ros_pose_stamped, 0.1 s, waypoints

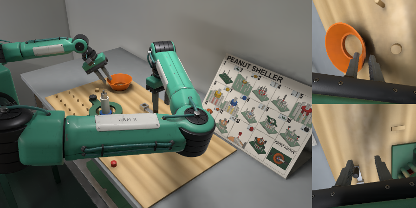R 631 -189 132, 0 0 -100, -99 14 0, 45. L 707 222 58, 35 -35 -87, -62 61 -49, 21. Camera -71 -777 723, 63 55 -54, 66 -75 1
right_pose: {position: {x: 0.6311, y: -0.1894, z: 0.1315}, orientation: {x: -0.658, y: 0.753, z: -0.002, w: 0.001}}
right_gripper: {position: 0.0454}
left_pose: {position: {x: 0.7070, y: 0.2215, z: 0.0578}, orientation: {x: -0.370, y: 0.893, z: -0.236, w: 0.097}}
left_gripper: {position: 0.0211}

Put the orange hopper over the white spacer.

right_pose: {position: {x: 0.6315, y: -0.1897, z: 0.1312}, orientation: {x: -0.657, y: 0.753, z: -0.002, w: 0.001}}
left_pose: {position: {x: 0.7083, y: 0.2200, z: 0.0518}, orientation: {x: -0.370, y: 0.893, z: -0.236, w: 0.098}}
